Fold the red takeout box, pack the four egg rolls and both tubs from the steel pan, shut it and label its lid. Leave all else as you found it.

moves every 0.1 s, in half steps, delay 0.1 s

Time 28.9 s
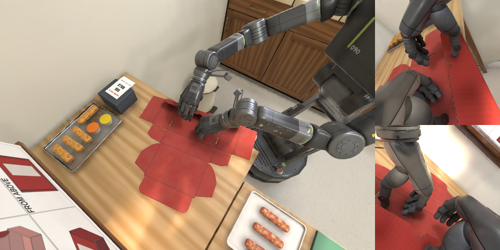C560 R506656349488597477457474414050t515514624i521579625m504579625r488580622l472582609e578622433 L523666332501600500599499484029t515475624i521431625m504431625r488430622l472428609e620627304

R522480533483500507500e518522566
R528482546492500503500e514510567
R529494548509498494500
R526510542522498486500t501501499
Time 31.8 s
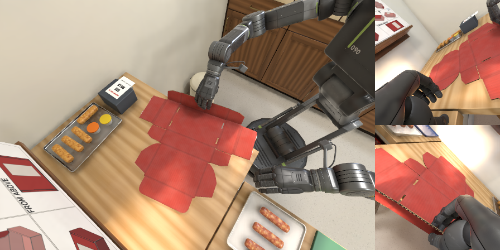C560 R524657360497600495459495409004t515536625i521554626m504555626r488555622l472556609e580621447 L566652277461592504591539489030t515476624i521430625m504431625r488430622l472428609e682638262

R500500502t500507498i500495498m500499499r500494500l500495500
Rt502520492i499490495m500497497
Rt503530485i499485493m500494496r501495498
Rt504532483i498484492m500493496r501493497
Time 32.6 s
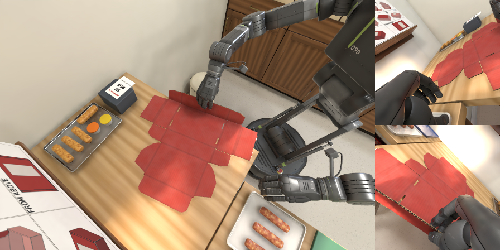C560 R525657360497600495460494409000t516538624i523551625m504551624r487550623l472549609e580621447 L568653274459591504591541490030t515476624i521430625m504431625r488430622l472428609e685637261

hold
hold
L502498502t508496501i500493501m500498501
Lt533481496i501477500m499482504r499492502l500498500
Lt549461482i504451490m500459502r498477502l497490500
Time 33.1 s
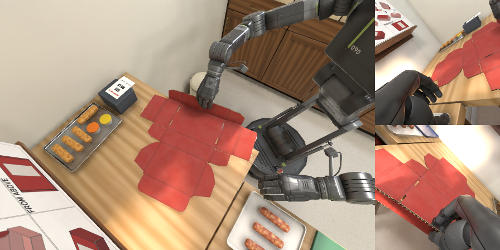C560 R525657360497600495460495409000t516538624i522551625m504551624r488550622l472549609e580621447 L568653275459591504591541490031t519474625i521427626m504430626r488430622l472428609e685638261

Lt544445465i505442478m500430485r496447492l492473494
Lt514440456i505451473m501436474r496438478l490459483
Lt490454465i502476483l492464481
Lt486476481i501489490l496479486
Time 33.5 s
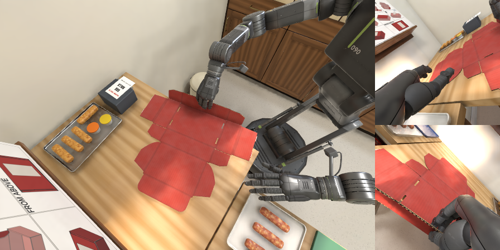C560 R525657360497600495460495409000t516538624i522551625m504551624r488550622l472549609e580621447 L568653275459591504591541490034t566405581i526361601m504352607r483364606l462388596e685638261

Li500496495m500495495r499491491l499492493
Rt503532484i497483492m500495498 Lt496498499m500497498l499496495
R503502504494500503500 L494512503t498499500m500498498
R507506505487502508500 L484530503500502500500l499497496
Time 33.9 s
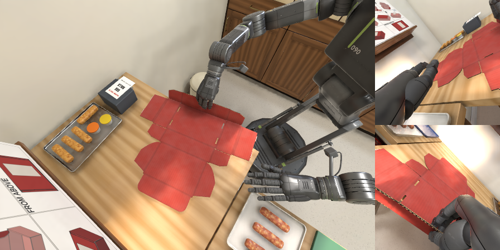C560 R525657360497600495460494409000t516538624i522551625m504551625r488550622l472549609e580621447 L568653275459591504591541490030t556397575i527357597m504347602r482356598l461380588e685638261

R510510508482502513500 L478542504
R510514510478502516500 L478542504500502500500
R510516510478500516500 L480544503500502500500
R510516512478500516500 L480544501498502500500
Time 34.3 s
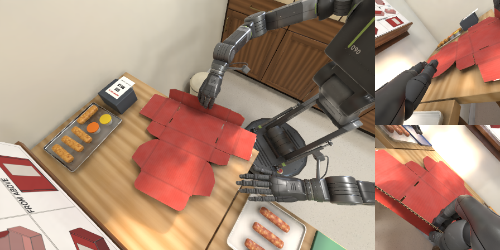C560 R526659361487597482460478411000t516539624i522551625m504551625r488550622l472549609e585625453 L564662275460591505591541489029t556396575i527357597m504347602r482355598l460377585e682640264

R510514510478500516500 L478544500498502500500
R510514510478500514500 L478544500500502500500
R508510509484500511500t503532484r501493496 L484530501
L494512501
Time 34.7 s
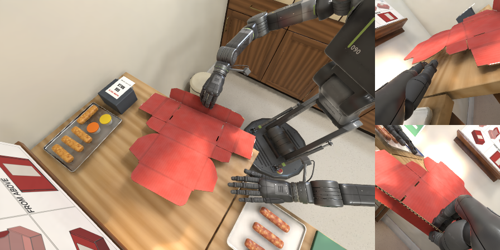C560 R527662363476591466465459416000t516539624i522551625m504551625r488550622l472549609e593631462 L559672275460592506591540487029t556396575i527357597m504347602r482355598l460377585e677642267

hold
hold
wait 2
L500498500
L500498498
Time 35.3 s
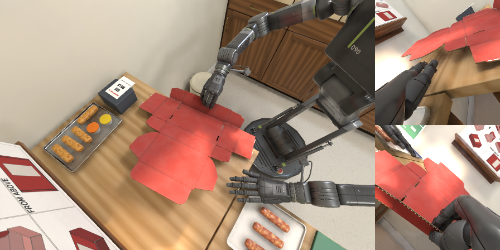C560 R528662363475591466465459416000t516539624i522551625m504551625r488549622l472549609e593632462 L559673275460591506591541487029t556396575i527357597m504347602r482355598l460377585e677643267

hold
hold
hold
L479506508
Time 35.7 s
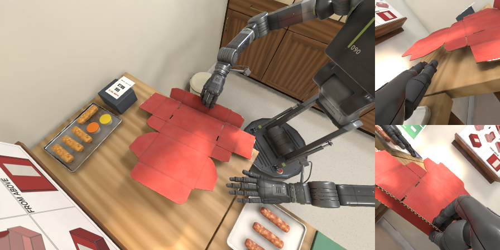C560 R528662363475591466465459416000t516539624i522551625m504551625r488549622l472549609e593632462 L558673275460591506590541487029t556396575i527357597m504347602r482355598l460377585e677642267

L456516514
L441518520
L438516519
L435514521
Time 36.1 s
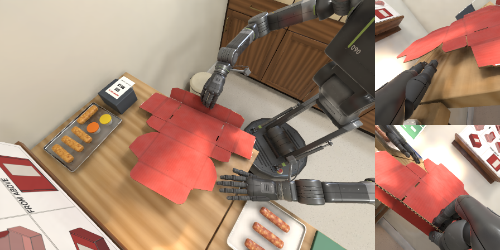C560 R528661363475591466465459416000t516539624i522551625m504551625r488549622l472549609e593632462 L549676278460591506591540487029t556396575i527357596m504347602r482355598l460377585e669644270

L433516522
L429512522
L423510524
L423508525
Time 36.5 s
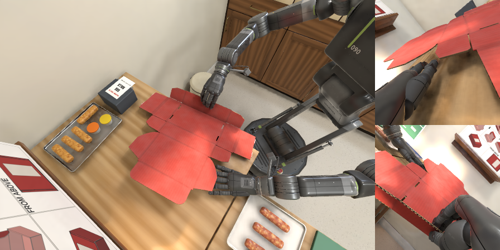C560 R528661363475591466465459416000t516539624i522551625m504551625r488549622l472549609e593632462 L534679282460592506591540487029t556396575i527357596m504347602r482355598l460377585e655643277

R500500500502502498500 L429506524
R497496496511502492500 L458502515498500502500
R492490491520500486500 L487498504
R492484487523500482500
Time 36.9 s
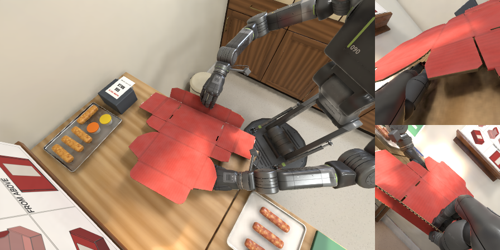C560 R527661362480594472463466413000t516539624i522551625m504551625r488549622l472549609e590630459 L522681287460591505590541487029t556396575i527357596m504347602r482355598l460377585e640638284

R494484487523500482500
R497488492516502489500
hold
hold
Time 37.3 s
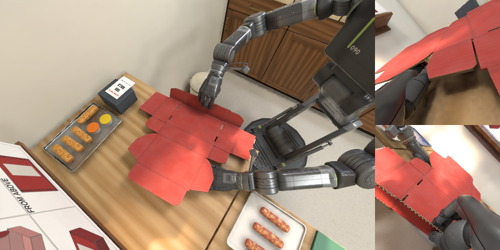C560 R526659361488598483460480411000t516539624i522551625m504551625r488549621l472549609e585626454 L522681286459591505590541487029t556396575i527357596m504347602r482355598l460377585e640638284

Rt502532484i498481491m501496498 Li500500501
hold
hold
Rt501517494i500490496m500498499r501497499 Li500501501
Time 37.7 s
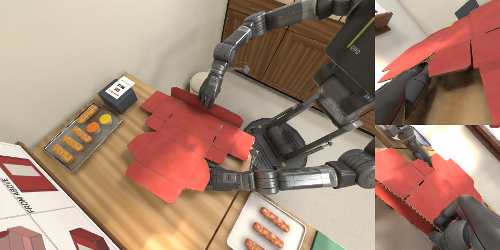C560 R526659361488598483460480411000t516539624i520552626m505551625r488548621l472549609e585626454 L522681286459591505590541487030t556396575i527356597m504347602r482355598l460377585e640639284

Rt500499500i501499500m499500500r500501500 Li500502502
Ri501500500m499501500r500502501l500501500 Li501499499
Rt500498500i500501500m500502500r500503500l500502500 Li501499499
Rt500499499i500502499m500503500r500503500l500503500 Li500499498m500500501
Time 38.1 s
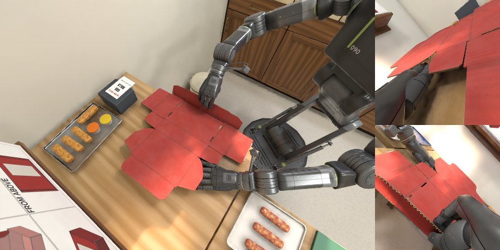C560 R526659361488598483460480411001t516536625i521553626m504551625r488549621l472549609e585626454 L522681286459591505590541487029t556396575i527357598m504347602r482355598l460377585e640639284

Rt500498499i500503499m500503500r500504500l500504500 Li500499498
Rt500492500i500508499m500510501r499513501l499512500 Li499501500
Rt499487500i500515500m500514500r499519501l500518500 Li500500499
R502496500t499484500i500516500m500513500r500521500l500519500 Lm500500499
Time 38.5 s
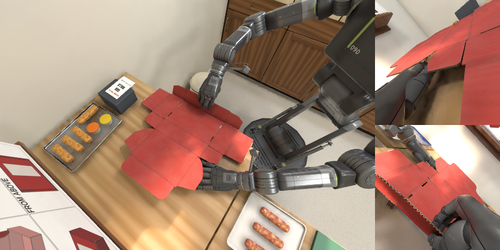C560 R526659361488598483460480411012t516532624i521558625m504558625r488558622l472558609e585626454 L522681286459591505590541487029t556396575i527357597m504347602r482355598l460377585e640639284

Rt499483500i500519500m500513500r500519500l501519500 Li500500501m500499499
Rt500483500i500518500m500518500r501513500l499520500 Lm500500499
Rt500482500i500519500m500517501r500517500l500517499
Rt500482500i500517500m500521500r500517500l501515497 Li500499499
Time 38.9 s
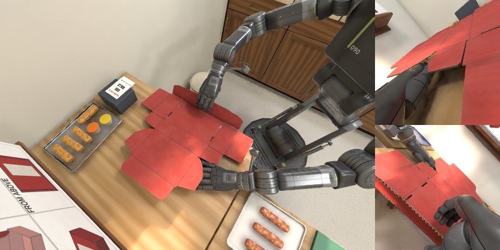C560 R526659361488598483460480411054t515511624i521582625m504578625r488580622l471584610e585626454 L522681286459591505590541487029t556396575i527357598m504347602r482355598l460377585e640639284

Rt500488500i500512500m500516500r500515499
Rl501507497 Li500499499m500500501
Rl500504498
R494498501502500498500m500501500r500501500 Lm500500501
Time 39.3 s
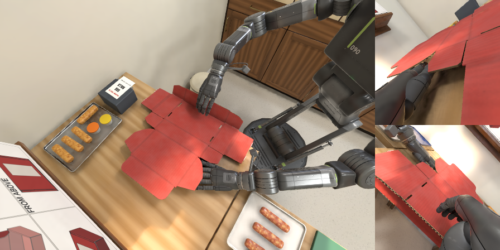C560 R526659361488598483460480411085t515497624i521596625m504597625r488597621l473596607e585626454 L522681286459591505590541487030t556396575i527356597m504347602r482355598l460377585e640639284

R482500499507500495500 Li500501501m500500499
R469502499509502492500l500499500 Li500502501
R465502500511502492500l500499501 Li500501501m500498497
R467502498509502492500l500499501 Li500499498m500497497
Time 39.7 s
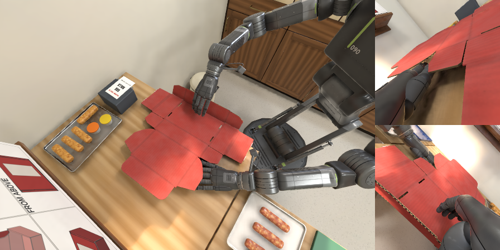C560 R521660361492599488458486410086t515496624i521597625m504597625r488598621l472597606e583624450 L522681286459591505590541487028t556396575i527358599m504349605r482355598l460377585e640639284

R468504493507502495500l500499501 Lm500497497
R474510488504502497500l500501500
R480512479496502503500 Lm500499498
R485514474491500506500 Li500499499
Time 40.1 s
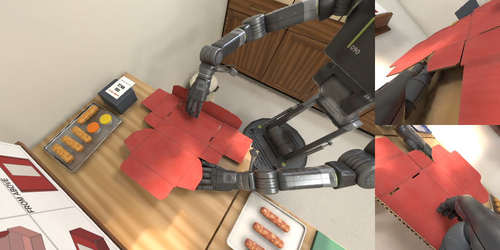C560 R515662359496600492457491410086t515496624i521597625m504597625r488598621l472596606e580622442 L522681286459591505590541487029t556396575i527357597m504347603r482355598l460377585e640639284

R487516472491500506500t500501500
R490518475492500503500 Lt500499500i500500501m500499498
R496524487494500503500 Lm500498497
R499528496
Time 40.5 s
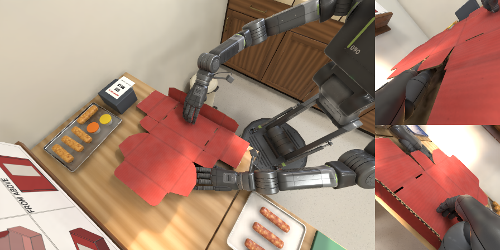C560 R512666353492599485457483411084t515497624i521597625m504596625r488598621l472596606e580624436 L522681286460591505590541487028t556396575i526357598m504349605r482355598l460377585e640639284

R502534502 Lt501500499i500499499m500497497
R504532501 Lt501500499i501500500
R505528503m500503501 Lt500499498i501499498m500497496
Li501498497m500498497
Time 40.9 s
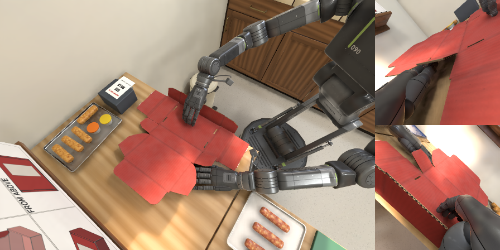C560 R511668353490598482458480412084t515497624i521597625m504596624r488598621l472596606e581626436 L522681286460592505591540487029t556397576i526358600m504347603r482355598l460377585e640638285

Rm500503502 Lm500500499
Li501497495m500501500
Rm500502503 Lt501499498i500497496m500501501
hold
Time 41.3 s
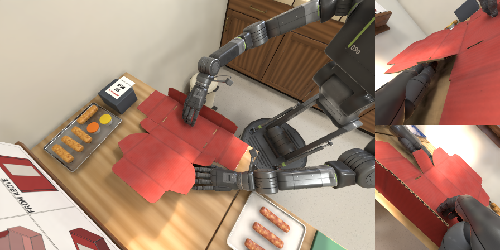C560 R511668353490598482458479412085t515497624i521597625m504597624r488598621l472596606e581626436 L522681286460592505591540487028t555396575i527359599m504347602r482355598l460377585e640638285

Li500498497
Lt502500498i500498498
Lt503500498
R506520501507500495500m500502502
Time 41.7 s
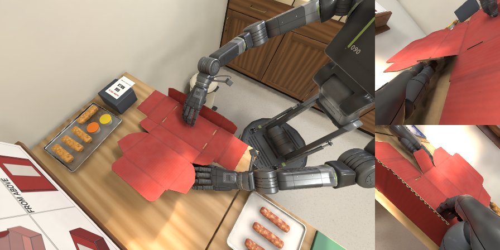C560 R511668353490598482458479412085t515497624i521597625m504597625r488598621l472596606e581626436 L522681286460592505591540487028t554396575i526358598m504347602r482355598l460377585e640638285

Li501497496
Rm499502503 Li501496495
R507520503 Lt503500498
Li501496495
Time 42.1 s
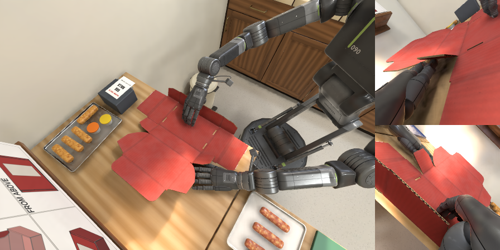C560 R511668353490598482457479412085t515497624i521597625m504597626r488598621l472596606e581626436 L522681286460592505591540487028t556396574i527357597m504347602r482355598l460377585e640638285

Lt503501499i501497497
Rm500502501 Lt503501499i500497497
R508522501 L502496502t502501499i500497497
R512522500 L508498501t502500499i500497497 B503501498
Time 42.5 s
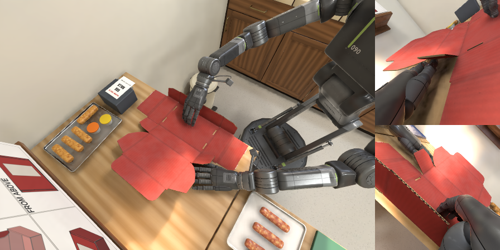C560 R511668353490598482457479412085t515497624i521597625m504597626r488598621l472596606e581626436 L522681286460592505591540487030t556396574i527356596m504347602r482355598l460377585e640638285

R518522501507498495500 L516498499t501500499i501497495 B506501496
R522520498507496495500m501501501e499500504 L522498498500498502500i501498497 B509502495
R526520498 L528498499t502500499i501498498 B511503494
R530520497507496495500 L532498498500498500500t501500499 B513503492
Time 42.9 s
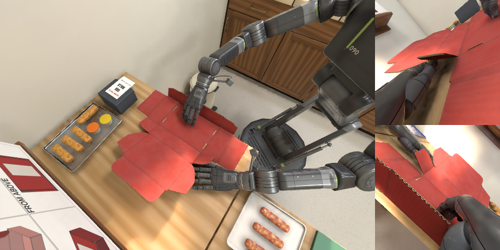C560 R511668353490598482457479412086t515497624i521597625m504598626r488598621l472596606e580627438 L522681286460591505590541487029t556396574i526356597m504347602r482355598l460377585e641641281

R532520497507494495500m501501501 L534496496500498500500 B513503492
R530520499m501501501 L532496498500498502500t502501500i501497496 B513503492
R530520499507496493500 L530496499500498502500t501500500i502497495 B512503493
R526520500m501500501 L524496500500498502500 B510502494
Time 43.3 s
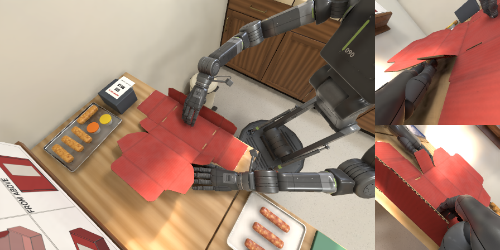C560 R511668353490598482457479412085t515497624i521597625m504597625r488598621l472596606e578628440 L522681286460591505590540487029t555396574i527356596m504347602r482355598l460377585e641645277

R520520501 L518496501t501500500 B507501495
R514520502507498495500 L511494502t502501499i501498497 B504501497
Rm500500501 L505494503t503501499i501499498
L502496502500500500500t503501499i501498497
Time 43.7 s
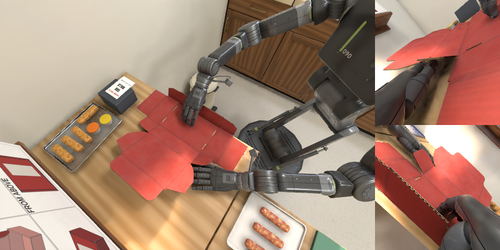C560 R511668353490598482457479412086t515497624i521597625m505598625r488598621l472596606e577629441 L522681286460591506590541487029t555396574i527356596m504347602r482355598l460377585e640646276

L500496502t502500499
Rm500499502
Rm500498502 Li501496496
hold
Rm500498502 Li501497497
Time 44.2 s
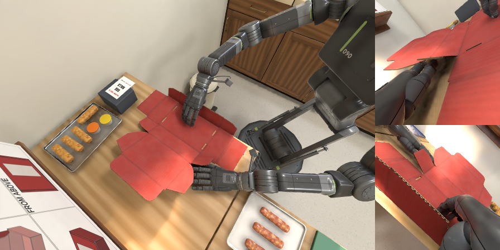C560 R511668353490598482457479412086t515497624i521597625m504598625r488598621l472596606e577629441 L522681286460592506591540487029t555396574i527356596m504347602r482355598l460377585e640646276

Rm500497502 Li501499499
hold
Li501500499
R500498500500500500500 L500498500500500500500i501499498
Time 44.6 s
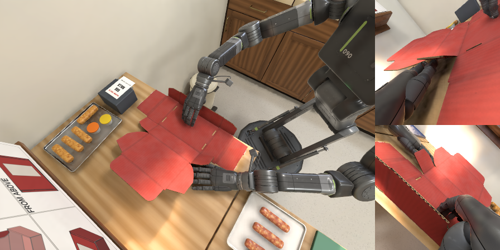C560 R511668353490598482457479412086t515497624i521597625m504598625r488598621l472596606e577629441 L522681286460592506591540487029t555396574i527356596m504347602r482355598l460377585e640646276

R500496502t500504500i500497500m500496501r500497500l500497501 Li501499498
R503484504t500509500i500491500m500492500r500491500l500492503 Li501499499
R505474505504502497500t500512500i500488500m500490499r500488500l500495502
R497472505502514498500t500505500i500495500m500489499r500495500l500496501
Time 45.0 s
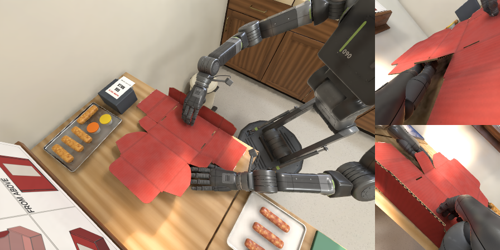C560 R510667353490598481457478412079t515501624i521593625m504595626r488594621l473591608e577629441 L521681286461592506591540487029t556396574i527356596m504347602r482355598l460377585e640646276

R489482504500526498500t500505500i500496500m500495500r500495500 Lt499500501i499500501
R486498502500528498500m501500500
R490508502500522500500t500509500i500494500m501500500 Li499501501
R494516501500512500500t500502500i500499500m500499500 Lm500499499
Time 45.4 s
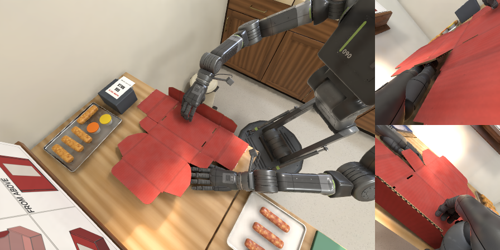C560 R508664354488598483444479420062t515509624i521586625m504586625r488586621l474584611e577628442 L521681286460592506591540487030t556396574i527355596m504347602r482355598l460377585e640646276

R498520500t500499500
R502516500 L502498502
Rt500497500m500499500
R502504502502500500500
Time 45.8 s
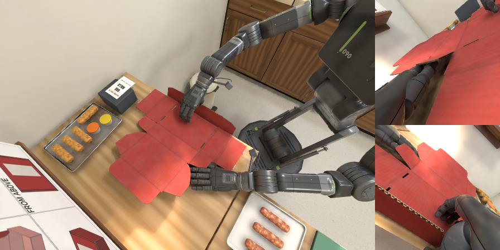C560 R507667354487598483440478423060t515510624i521584625m504585625r488585621l474584611e578630441 L522681286461592506591540487029t556396575i527357597m504347603r482355598l460377585e640646276

hold
hold
Rm500498501 L480498489500504500500
L458498479500508500500m500499498
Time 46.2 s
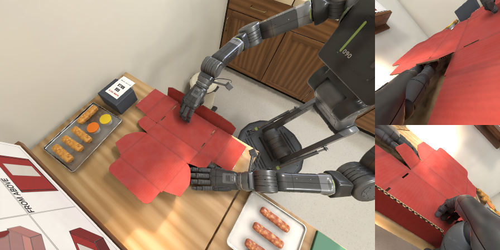C560 R507667354487598483440478423061t515509624i521584625m504585625r488585621l474584611e578630441 L521681286461592506591540487029t556396575i527357597m504347602r482355598l460377585e638645276

L447496473500510502500
Rt500501500 L449494476500510502500m500498498
Rm501496500 L448492493500508502500m500499499
L450490515500506500500m500499499
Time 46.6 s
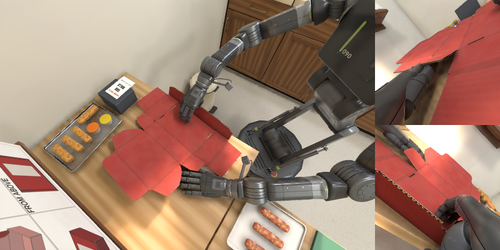C560 R507667354487598483440478423062t515509624i521584625m504586626r488585621l474584611e578630440 L511682281461592508590540481029t556396575i527357597m504347602r482355598l460377585e629638276

L456484528498508500500m500499499
L467474534498512502500
L492466538500518502500t500500499
L516460544500524500500
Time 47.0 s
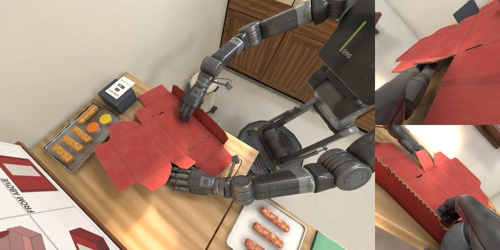C560 R507666354486598483440478423060t515509624i521584625m504585625r488585621l474584611e577630441 L502679285462592511588540475029t555396575i526357597m504346601r482355598l460377585e617631283

Rm501498500 L531462547500522500500t504501498
L536470555500516502500
L540482558t505501499i504498498m500501501
Rm501500502 L540488558t505501499i504497497
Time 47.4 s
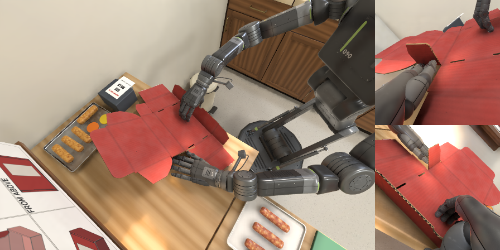C560 R507665354485597482440477423059t515509624i521584625m504582624r488585621l474584611e577629441 L507672294463592516584540464028t553396574i521359599m504346601r482355598l460377585e621633279

Ri501500500m501501502 L526492542498504500500t501500500i510496496
Rm501502502 L511496529t499500501i514496496
Ri501502500m501503502 Li516496496
Ri501502501m501504503 Li517496495
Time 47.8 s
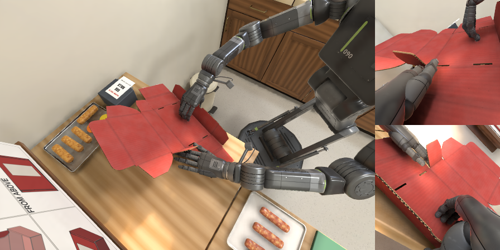C560 R507664354484597481440476424058t515509624i520583625m504581624r488585621l474584611e578629441 L512671299463592517585540466028t557396574i515360600m503347602r482355598l460377585e627637277

Ri502502501m501505503 Li518495495
Ri502503501m501506503 Li519494493
Rt499500500 Li520494493
Rm501507503 Li521492489
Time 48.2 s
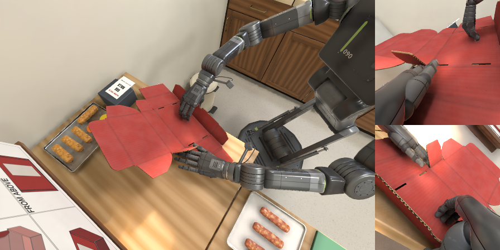C560 R507664354484597481440475424058t515509624i521583625m504581624r488585621l474584611e578629441 L512672299464592517585540466028t556396574i518359600m504347602r482355598l460377585e627637277

Ri502503500m501508503 Li520494491
Rl499503499 Li517494491
Ri502504500m501509503 Li518495491
Rt501500500m501510503 Li519495491
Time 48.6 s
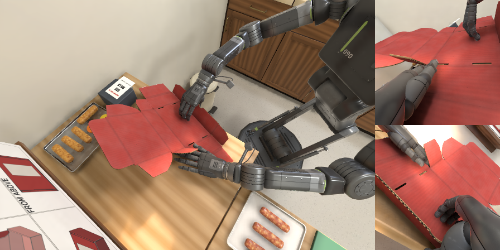C560 R507664354484597481440475424058t515509624i521583625m504581624r488585621l474584611e578629442 L512672299464592517585540466029t556396574i521357598m504347602r482355598l460377585e627637277

L498500513
R506528499i501503500m500511504 L496508501i520495490
R506526499i500503500 L495514495i520496490
R504522501m500511504 L496514490i519496489
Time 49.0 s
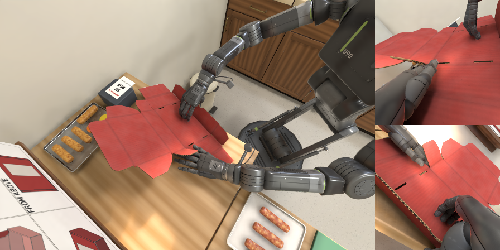C560 R507664354484597482440476424060t515509624i522586625m504582624r488585621l474583611e578629441 L512673298464592517585540466029t556396574i527357598m504347602r482355598l460377585e626636277

Ri499499500m501512503 L499512484i516496489
R502518502i499498500m501512503 L504512479i514496489
R502516502 L507510472i508496489
R502512502i499498500m500512503 L510510466i503498493
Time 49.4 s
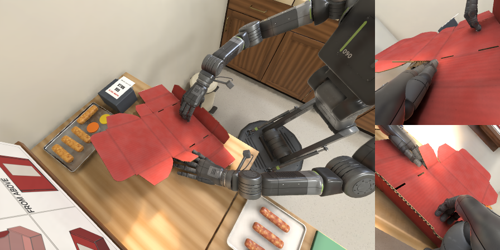C560 R507665354485597482440477423060t515509624i522586625m505583625r488585621l474583611e578629441 L511676294464592517585539464029t556396574i539358598m504347602r482355598l460377585e625636278

Ri500499500 L519504458i501494488
R502510500m499505501 L528498452i499491486
Rm498500500 L534488448i498489484
Rm498494500 L535480443i497493492
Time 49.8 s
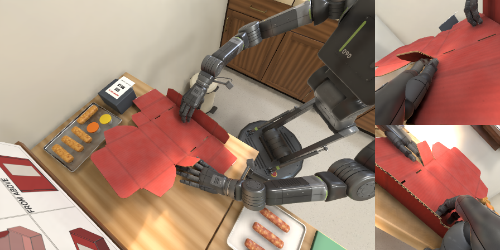C560 R507666354486597482440478423067t515509624i521584625m506599628r488585621l474583611e577629441 L514678286464592516584539462028t558396573i539358594m504347602r482355598l460377585e628636275

Rm498492500 L534468439t497500503i496493494
Rm499490500 L533460435t497501504i497493494e525484459
Rt499500500m500491499 L519442424502502502500t496500504i499496497e508466462
R502498502i499497500m500493498 L503426414502504502500i498497496
